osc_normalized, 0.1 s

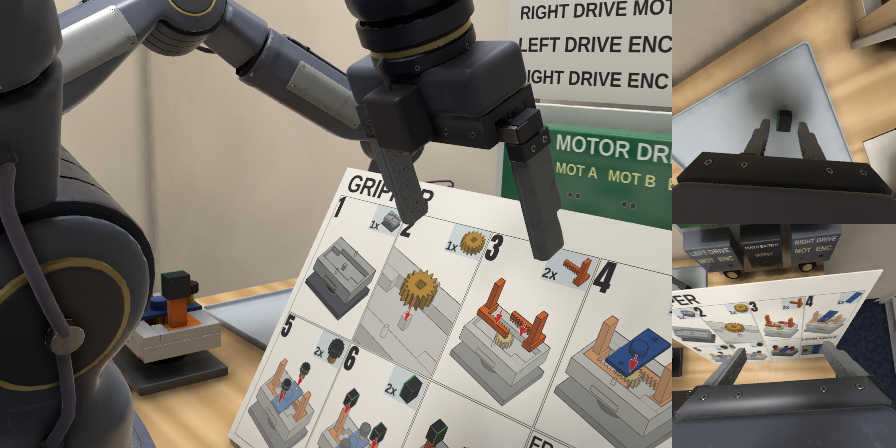R 352 -241 272, 42 0 -91, -1 -100 0, 110. L 623 136 52, 0 0 -100, -55 -84 0, 40. Base. Camera -29 -571 379, 61 76 -22, 79 -62 1

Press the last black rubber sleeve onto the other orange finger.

[0.000, 0.000, 0.000, 0.000, 0.000, 0.000, -1.00, -0.001, 0.000, -0.033, 0.000, 0.000, 0.000, 0.31, 0.000, 0.000, 0.000]
